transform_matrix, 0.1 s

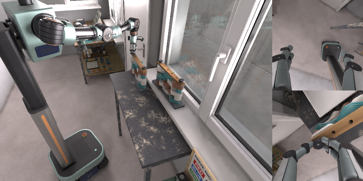R 680 -78 199, 0 0 -100, -81 -58 0, 20, tips 0 -19 146, 12 17 146, -12 19 147. L 424 327 123, 0 0 -100, 0 -100 0, 126, tips 0 75 145, 12 -74 147, -12 -74 147. Base. Camera -112 -1030 782, 51 59 -62, 76 -65 0
right matrix: 0.581 -0.814 0.000 0.680 -0.814 -0.581 0.003 -0.078 -0.002 -0.002 -1.000 0.199; gripper: 0.020; thumb: 0.000 -0.019 0.146; index: 0.012 0.017 0.146; middle: -0.012 0.019 0.147
left matrix: 1.000 0.000 -0.001 0.424 0.000 -1.000 -0.001 0.327 -0.001 0.001 -1.000 0.123; gripper: 0.126; thumb: 0.000 0.075 0.145; index: 0.012 -0.074 0.147; middle: -0.012 -0.074 0.147
base: 0.000 0.000 0.000

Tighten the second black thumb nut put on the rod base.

right matrix: 0.579 -0.815 -0.004 0.679 -0.815 -0.579 -0.001 -0.077 -0.001 0.003 -1.000 0.200; gripper: 0.005; thumb: 0.000 -0.006 0.141; index: 0.012 0.011 0.144; middle: -0.012 0.008 0.143
left matrix: 1.000 0.000 0.000 0.424 0.000 -1.000 -0.001 0.327 0.000 0.001 -1.000 0.123
